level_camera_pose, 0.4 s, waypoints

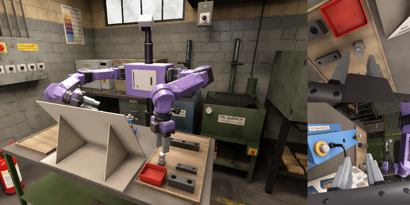R -300 271 782, 93 37 5, 37 -93 1, 30. L 32 364 558, 0 100 0, -55 0 83, 37. Base. Camera 453, 0 30 95, 100 1 0
R425568446593537505537407501030 L508591390500600500445500583037 B500500500

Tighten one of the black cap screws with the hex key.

R428565446564576514574435515030
